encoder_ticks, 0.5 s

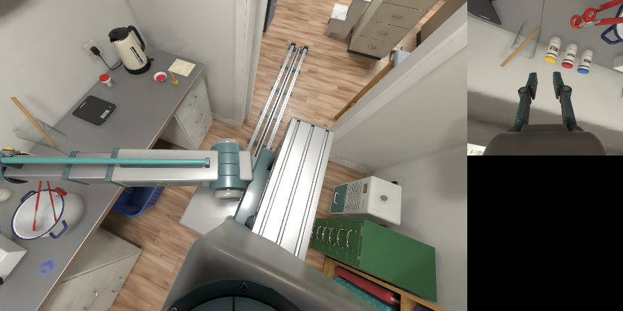R joints -25 96 89 123 -28 -54 14, 828 270 276, 76 -6 -64, -19 93 -32, 30. Torso joints 711. Base. Camera -23 119 825, 15 -33 -93, -92 -40 0
1761,3141,89,123,1725,1436,2202,30,711,0,0,2048

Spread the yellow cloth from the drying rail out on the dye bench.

1745,3140,63,96,1832,1518,2483,30,711,0,0,2048
